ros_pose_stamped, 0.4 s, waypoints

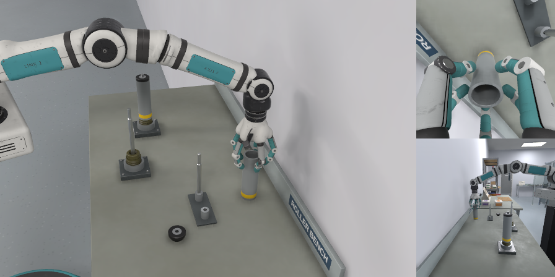R 727 -304 139, 0 0 -100, 25 97 0, 60, tips 0 -38 147, 36 -12 146, 23 31 147, -22 30 146, -36 -12 146. Base. Camera 60 -1098 883, 45 71 -54, 85 -53 2
pose: {position: {x: 0.7274, y: -0.3038, z: 0.1387}, orientation: {x: 0.124, y: 0.992, z: 0.000, w: 0.001}}
gripper: {position: 0.0600}
thumb: {thumb_x: 0.0000, thumb_y: -0.0383, thumb_z: 0.1467}
index: {index_x: 0.0362, index_y: -0.0118, index_z: 0.1464}
middle: {middle_x: 0.0225, middle_y: 0.0308, middle_z: 0.1466}
ring: {ring_x: -0.0221, ring_y: 0.0303, ring_z: 0.1462}
little: {little_x: -0.0358, little_y: -0.0119, little_z: 0.1464}
base: {forward: 0.0000, left: 0.0000, turn_left: 0.000}

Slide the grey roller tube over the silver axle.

pose: {position: {x: 0.7274, y: -0.3023, z: 0.1396}, orientation: {x: 0.124, y: 0.992, z: -0.001, w: 0.002}}
thumb: {thumb_x: 0.0000, thumb_y: -0.0383, thumb_z: 0.1460}
index: {index_x: 0.0363, index_y: -0.0119, index_z: 0.1464}
middle: {middle_x: 0.0227, middle_y: 0.0311, middle_z: 0.1467}
ring: {ring_x: -0.0222, ring_y: 0.0304, ring_z: 0.1462}
little: {little_x: -0.0359, little_y: -0.0121, little_z: 0.1463}
